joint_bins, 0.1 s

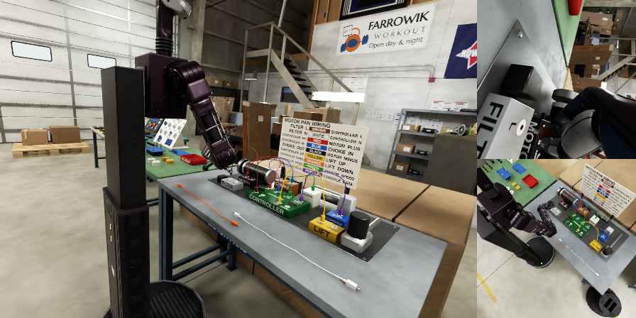R joints 24 15 -75 94 -30 -62 14, 449 40 86, 64 -40 -66, 54 84 0, 4, tips 14 26 104, 13 48 105, 5 38 55, -9 36 48, -18 34 44. Torso joints 882. Base. Camera -320 -919 463, 63 74 -24, 77 -63 8

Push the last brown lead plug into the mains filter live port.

128 128 128 128 128 128 128 0 128 130 127 128 127 128 128 128 128 128 128 128 128 128 128 128 128 128 128
